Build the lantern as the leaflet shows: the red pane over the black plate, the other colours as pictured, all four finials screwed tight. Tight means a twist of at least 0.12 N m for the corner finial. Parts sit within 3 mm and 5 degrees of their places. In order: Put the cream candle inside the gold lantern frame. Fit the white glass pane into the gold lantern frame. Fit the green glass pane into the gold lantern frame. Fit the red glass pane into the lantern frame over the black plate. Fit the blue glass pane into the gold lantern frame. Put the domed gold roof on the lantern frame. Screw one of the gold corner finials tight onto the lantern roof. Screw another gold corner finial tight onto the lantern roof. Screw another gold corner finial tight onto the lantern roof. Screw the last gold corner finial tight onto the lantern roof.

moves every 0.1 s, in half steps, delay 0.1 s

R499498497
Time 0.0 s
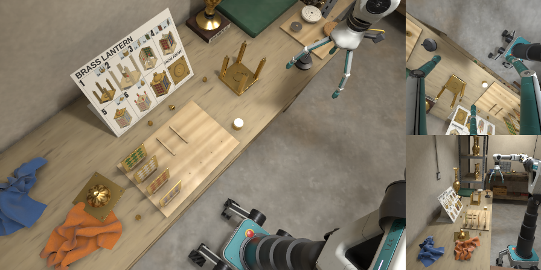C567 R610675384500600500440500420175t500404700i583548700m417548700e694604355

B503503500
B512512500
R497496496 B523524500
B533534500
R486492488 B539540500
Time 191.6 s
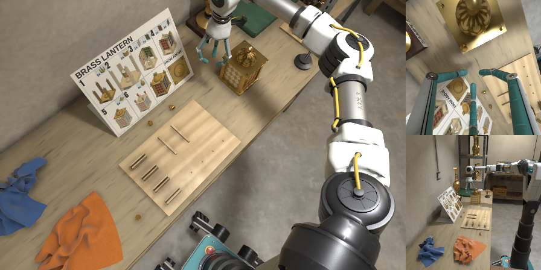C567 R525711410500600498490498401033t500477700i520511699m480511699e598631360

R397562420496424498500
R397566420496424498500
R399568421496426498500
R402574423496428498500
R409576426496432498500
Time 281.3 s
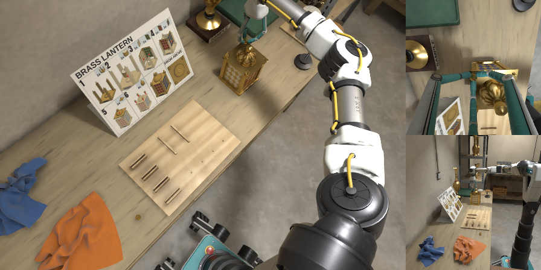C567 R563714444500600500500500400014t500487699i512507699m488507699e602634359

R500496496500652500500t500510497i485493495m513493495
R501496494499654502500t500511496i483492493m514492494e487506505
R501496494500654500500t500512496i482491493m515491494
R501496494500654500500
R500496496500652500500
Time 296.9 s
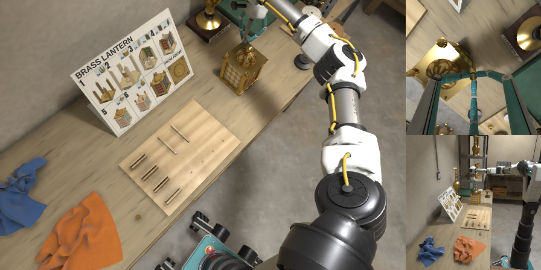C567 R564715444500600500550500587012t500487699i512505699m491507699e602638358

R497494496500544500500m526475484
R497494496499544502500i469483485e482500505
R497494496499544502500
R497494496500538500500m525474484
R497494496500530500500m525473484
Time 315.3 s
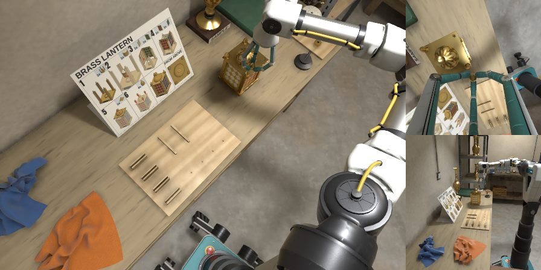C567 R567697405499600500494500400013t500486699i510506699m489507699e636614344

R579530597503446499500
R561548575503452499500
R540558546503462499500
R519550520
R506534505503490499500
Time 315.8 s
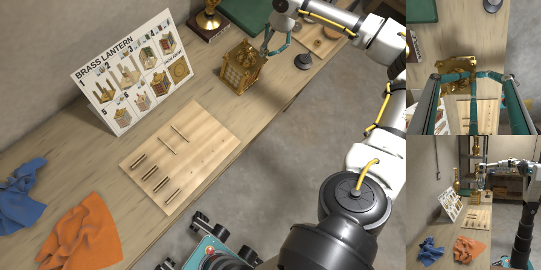C567 R580705422500600499529500404013t500485699i510505699m489507699e632616347

R501516498
R500506496
R500502496
hold
hold
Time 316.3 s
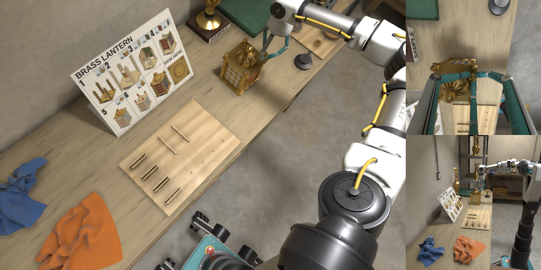C567 R581709423500600500531500405013t500485699i510506699m489507699e632617347

hold
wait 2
Ri484488492m516488492
R500494496
hold
hold
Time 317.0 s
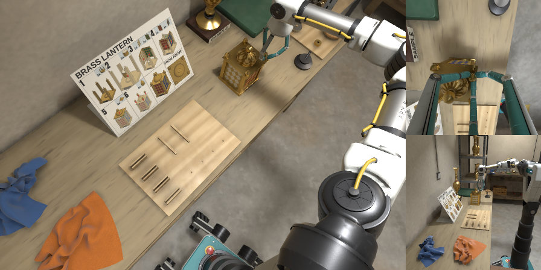C567 R581709422500600501531500405013t500485699i510505699m489507699e632616347

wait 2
R502498496
R504498500
R508500502
R507500504
R507500504
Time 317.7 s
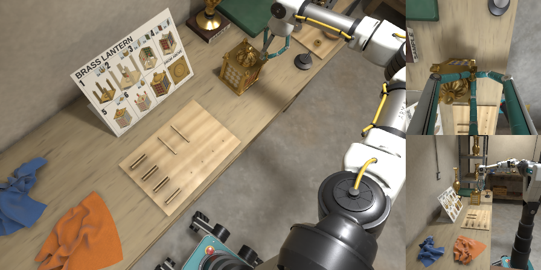C567 R582710423500600500531500405013t500485699i510505699m489507699e632616347

R507500504499498502500
R508502502
R506504501
R504506500500500500500
R501506498
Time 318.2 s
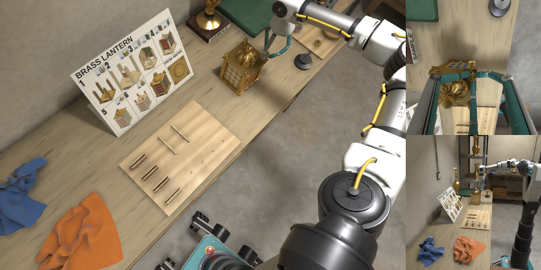C567 R583711424499600500532500405013t500485699i510505699m489507699e632617347

R501508498
R500508496
R500508496
R500506496
R500506496
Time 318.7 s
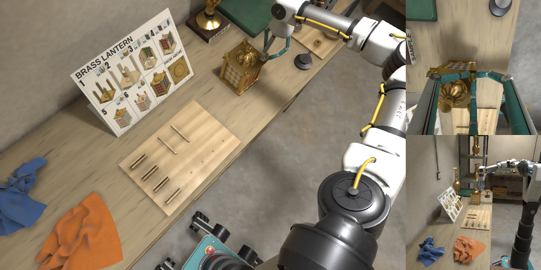C567 R583713424499600500532500405013t500485699i510505699m489507699e631617347

R501504498
R501504498
R499504497
R500504496
R500502496
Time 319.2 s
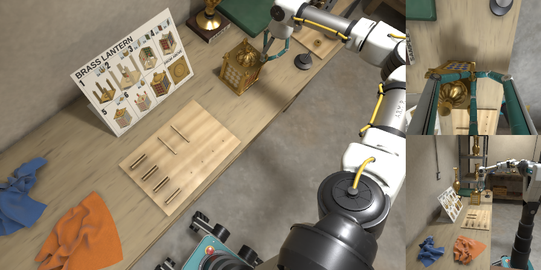C567 R583715424499600500532500405013t500485699i510505698m489507698e631618348

R500502496
hold
Rt501515495i485489493m515488493
R502496496
hold
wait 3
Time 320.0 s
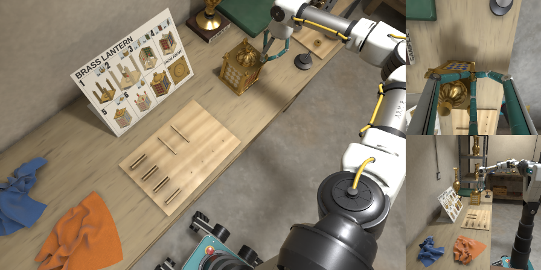C567 R583715424499600500532500405013t500485699i510505698m489506698e631618348

hold
R500498496500522500500t501515495i486489494m515489494
R500498496500566500500
R498498495498608499500
R498496495498634499500t501514495m514489494
R497496496498642499500
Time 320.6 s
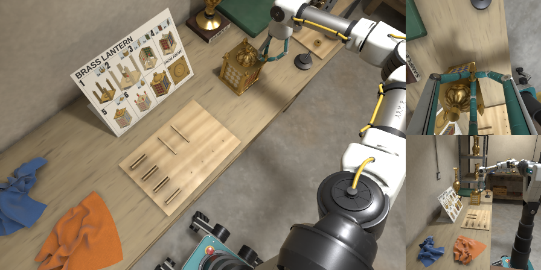C567 R583715424500600500482500402013t500485699i510505698m489506699e631618348

R497496496500644500500
R497496496500646500500
R499496497500646500500
R499496497500646500500
R498496499500644500500
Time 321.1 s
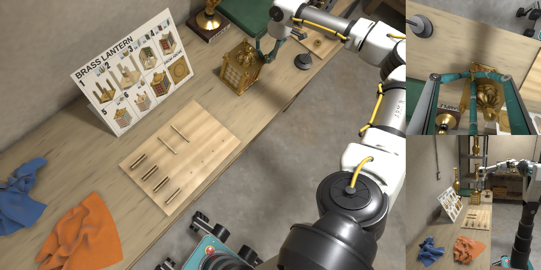C567 R582715424500600500405500468013t500485699i510505699m488506699e631618348

R499496497499644502500
R501496498499644502500
R501494498499646502500
R501494498498646499500
R501494498498646499500
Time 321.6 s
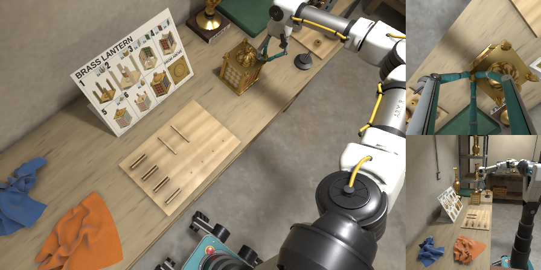C567 R582715425499600500425500567013t500485699i510505699m489507699e630618348

R503494499498644499500
R504494497500644500500
R504494497500644500500
R504494497500646500500
R504494496500646500500
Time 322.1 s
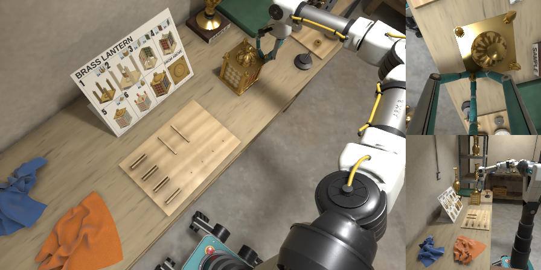C567 R582715425500600500521501598013t500485699i510505699m489507699e630618348

R503494495500646500500t501514496m512489494
R503494495500644500500
R503494495500644500500
R503494495500644500500
R502492492500644500500
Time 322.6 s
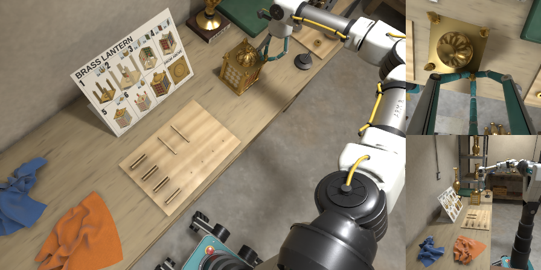C567 R583715425500600500596500529014t500484699i510505699m489506699e630618348

R502492492500644500500
R501492494500626500500t501508498i492495497m507494497
R501492494500584500500t500501500i499500500m501500500
R500494496500542500500t500499500i501501500m499501500
Ri501501500m499501500
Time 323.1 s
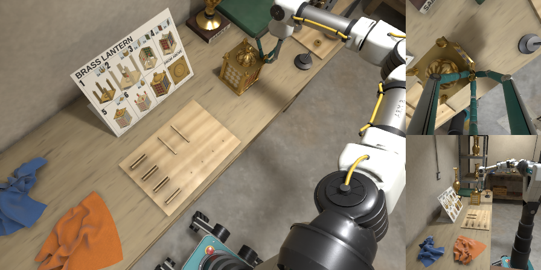C567 R583714425500600500588500453017t500482700i511506699m488507699e631617348

R499496497500480500500t500499499i501501499m498500499
R497496496500432500500t500498500i502501500m498501500
R496496496502386501500t500497500i503501500m497501500
R496496496502360501500t500498500i505503500m497502500
R497496496502350501500t500500499
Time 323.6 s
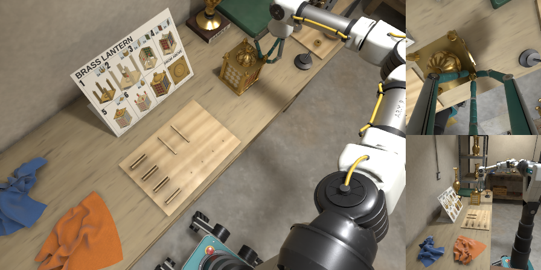C567 R583714425500600500600500502024t500479699i515508699m484509699e631617348

R499496497500348500500t500501500m498501500
R499496497500346500500
R500498496500346500500t500500501i501501501
R502498496502346501500
R502498496502348501500
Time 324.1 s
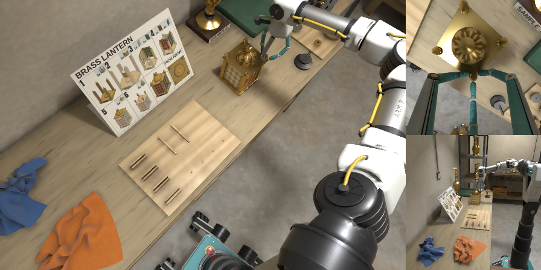C567 R583714425500600499542501591028t500480700i518510700m483510699e630617348

R502496496502348501500
R499496497502348501500
R499496497502346501500
R499496497502346501500
R500496496501346498500
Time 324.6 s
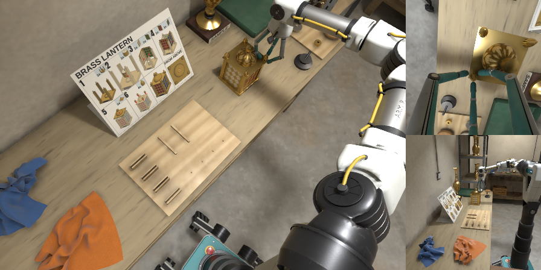C567 R583714425499600500436500577028t500480700i518510700m483510699e631617348

R500496496503348499500
R500496496503348499500
R502496496502348501500
R502496496500346500500
R501498498500346500500
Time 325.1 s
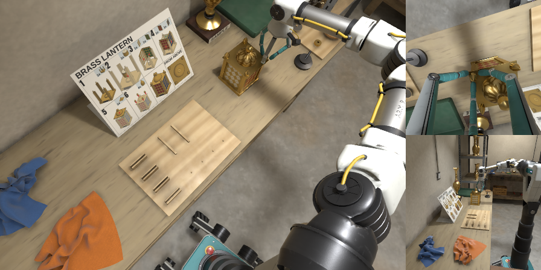C567 R583714425499600500403499477028t500480700i518510700m483510699e631617348

R499498497501346498500
R499498497503346499500
R500496496502346501500
R500496496502348501500
R500496496502348501500
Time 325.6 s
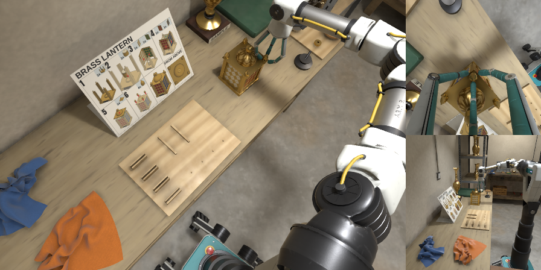C567 R583714425499600499479499402028t500480700i518510700m483510699e630617348

R500496496502348501500
R500496496502368501500t500506500i495497500m503498501
R502496496500412500500
R501496498500454500500t500506500i495497500m504498501
Rt500501500i495497500m505497500
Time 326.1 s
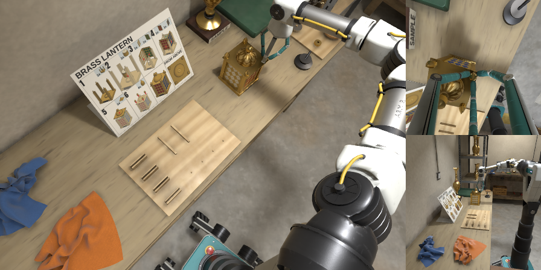C567 R583714425499600499558500419019t500485700i514507700m486508700e630617348

Ri495497500m505497500
Rt500502499i498499499m502499499
Rt500508498i492496497m507496497
Rt500514496i486492494m514492494
R500496496502506501500t500516494i481489492m518490492
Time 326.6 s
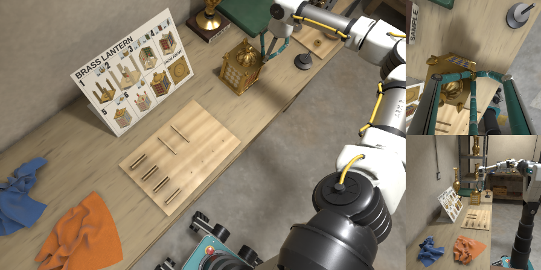C567 R583714425499600499560500420014t500486700i512507700m488507700e630617348

R500496496500546500500m518489492
R500496496500594500500
R500496496500632500500i482489492
R500496496500648500500t500510497i487492495m510491496
R500496496500652500500t500511497i485491494m512489495
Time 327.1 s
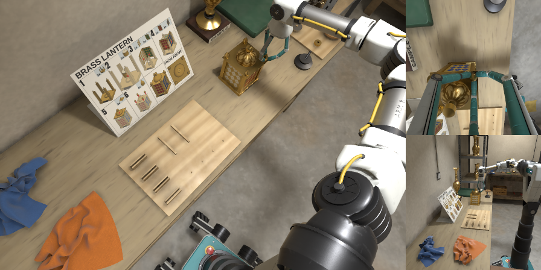C567 R583714425499600500500500400014t500487699i512506700m489508699e631617348

R500496496498654499500t500513496i483490493m514488494
R502496496498654499500t500515495i482489492m516488493
R502496496498654499500
R502496496500654500500
R502496496500654500500m516487493
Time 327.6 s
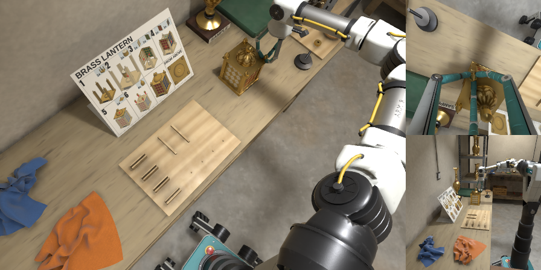C567 R582714425500600500410500457013t500487699i511506700m489507699e630617348

R502496496500654500500
R502496496500652500500
R502496496498652499500
R502496496499654502500
R502496496499654502500
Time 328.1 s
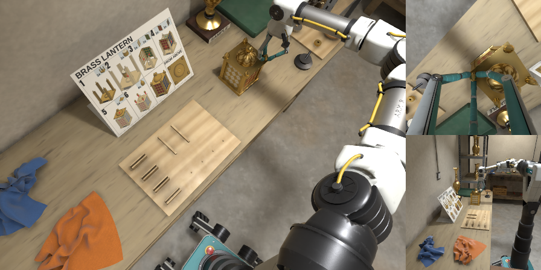C567 R582714425500600500422500562013t500487699i511507700m489507699e630617348

R502496496500654500500m515486493
R500496496498654499500
R500496496498654499500
R501496494500654500500
R501496494500652500500
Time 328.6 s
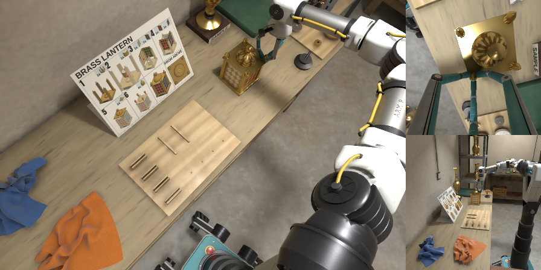C567 R583714425500600499523501597013t500487699i511507700m489507699e630617348

R501496494500652500500
R500496496500654500500
R500496496500654500500
R500496496500654500500
R500496496499654502500
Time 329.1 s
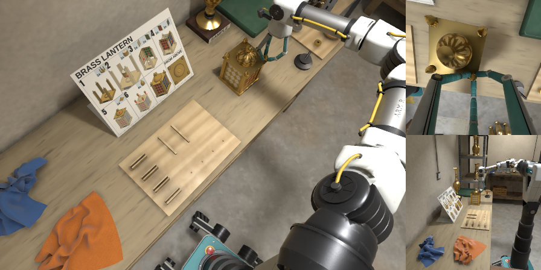C567 R583714425500600500598500522013t500487699i512506700m489507699e630617348

R500496496499648502500t500512496i485491494m511488495
R500496496500612500500t500504499i494496498m504496498
R500496496500566500500t500499500i501500500m500501500
Rt500499500i501501500m499501500
R500496496500500500500t500499500i501501500m498500500
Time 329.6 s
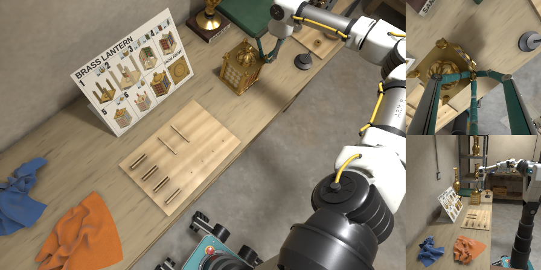C567 R583714425499600500587500451017t500485700i514507700m489509700e630617348

R499496497500454500500t500498500i501501500m498500500
R499496497500406500500t500495500i504503500m495502500
R499496497502370501500
R502498496502354501500m496502500
R502496496502350501500
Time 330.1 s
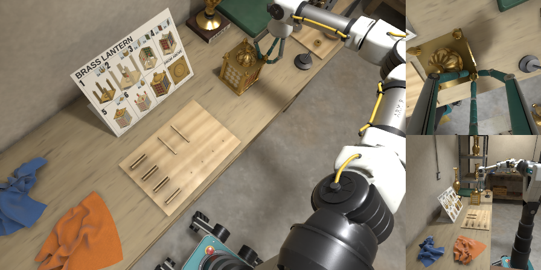C567 R583714425499600499599501513028t500479700i518510700m483510700e630617348

R502496496502348501500m499500500
R499496497503346499500
R500498496503346499500
R500496496502346501500
R502496496500348500500
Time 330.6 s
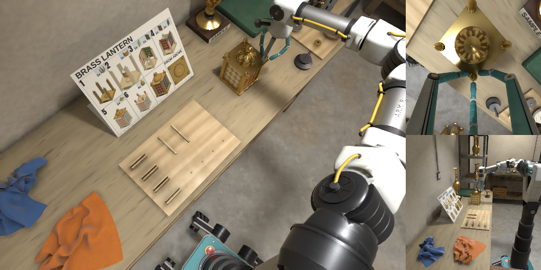C567 R583714425500600500532500595028t500479700i518510700m482510700e630616348

R501496498500348500500
R499498497500348500500
R499498497502346501500
R500496496502346501500
R500496496502346501500
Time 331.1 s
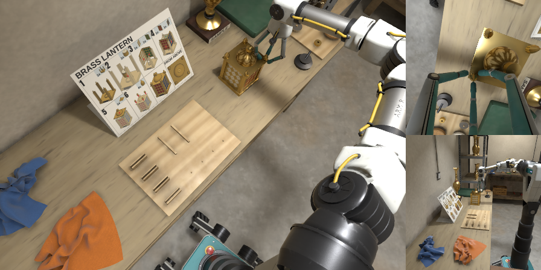C567 R583714425499600500429500570028t500479700i518510700m482510700e630617348

R500496496503346499500
R500496496503346499500
R501496498503348499500
R502496496500348500500
R502496496500348500500
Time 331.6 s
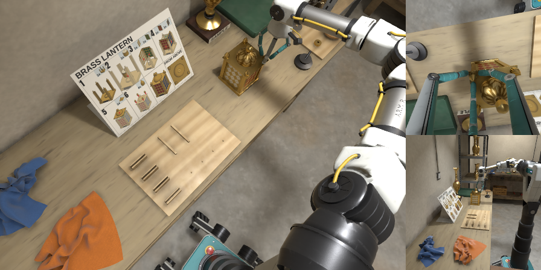C567 R583714425499600500406499466028t500479700i518510700m482510700e630616348

R500498496500346500500
R499496497502346501500
R499496497502346501500
R499496497502348501500
R500498496503348499500
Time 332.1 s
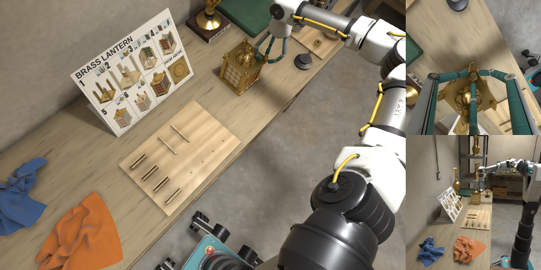C567 R583714425499600499490499401028t500479700i518510700m482510700e630617348

R500498496503352499500t500503500i497498500m503499500
R500496496502388501500t500506500i494497500m505497500
R502496496500434500500t500506500m505497500
Rt500506500i494497500m505497500
R500496496500492500500t500501499i498499499m505497500
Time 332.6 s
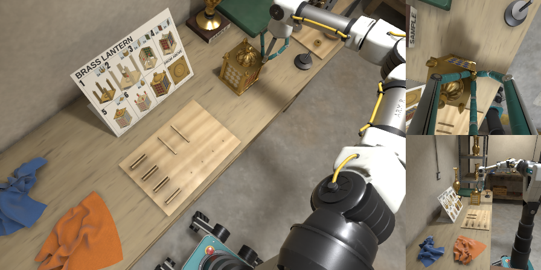C567 R583714425500600499558500419017t500485700i512508701m487508700e630617348

R500496496t500503499i497498499m502499499
Rt500508497i491494496m508495496
Rt500514495i484490493m513492494
Rt500512496i486491494m512493495
R500496496500522500500
R500496496500568500500i487492495
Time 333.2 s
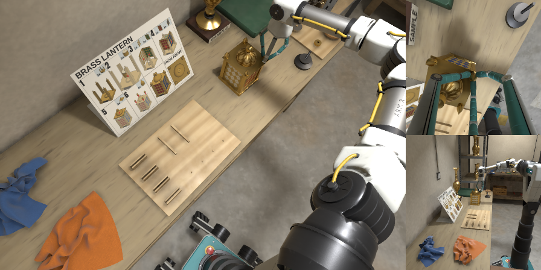C567 R583714425500600499557500418014t500486699i511506700m488507699e630617348

R500496496500614500500
R500496496500642500500
R500496496500650500500t500512497i484493495m512491495
R500496496500652500500t500513496i482493494m514490494
R500496496500654500500t500514495i481492492m516489493
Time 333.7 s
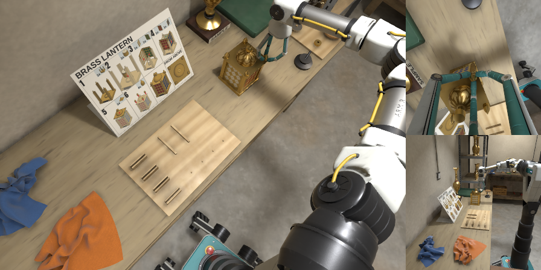C567 R583714425499600500467500406014t500486699i511506700m489507699e630616348

R499496497500654500500t500515495i481491492
R499496497498654499500m517489493
R501496498498652499500
R502496496500654500500
R502496496500654500500
